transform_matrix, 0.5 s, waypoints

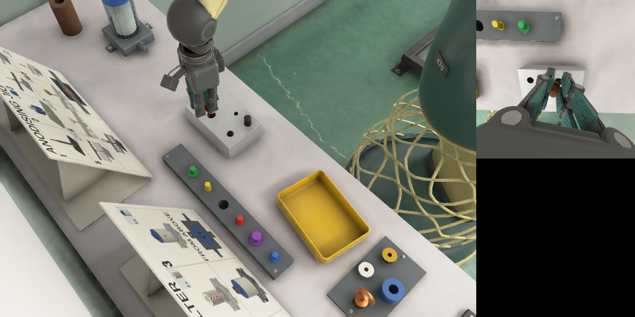R 741 13 118, 0 1 -100, 30 -95 -1, 14. Camera 744 599 868, -6 -50 -86, -99 15 -1
matrix: 0.954 0.300 -0.004 0.741 0.300 -0.954 0.006 0.013 -0.002 -0.007 -1.000 0.118; gripper: 0.014

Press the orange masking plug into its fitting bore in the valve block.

matrix: 0.958 0.285 -0.002 0.741 0.285 -0.958 -0.002 -0.002 -0.002 0.001 -1.000 0.100; gripper: 0.000
